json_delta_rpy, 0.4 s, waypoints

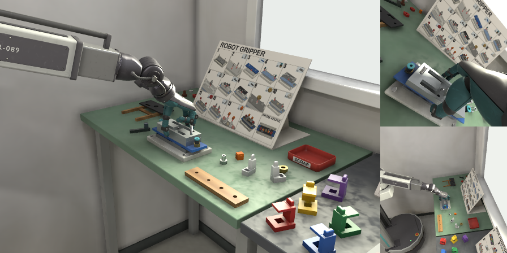R 619 -284 59, -2 0 -100, 95 -30 -2, 72, tips 15 4 123, 24 90 123, 6 91 123, -8 29 75, -18 31 67. Base. Camera -284 -965 529, 76 53 -38, 58 -82 0

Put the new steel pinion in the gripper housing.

{"arm": {"position": {"x": 0.4, "y": 0.1, "z": 27.7}, "thumb": {"thumb_x": 0.1, "thumb_y": 0.2, "thumb_z": 0.0}, "index": {"index_x": 0.0, "index_y": 0.0, "index_z": 0.5}, "middle": {"middle_x": -0.1, "middle_y": 0.2, "middle_z": 0.0}, "ring": {"ring_x": 0.1, "ring_y": 1.6, "ring_z": 3.2}, "little": {"little_x": -0.1, "little_y": 1.3, "little_z": 3.8}}, "base": {"forward": 0.1, "left": -0.1, "turn_left": 0.0}}
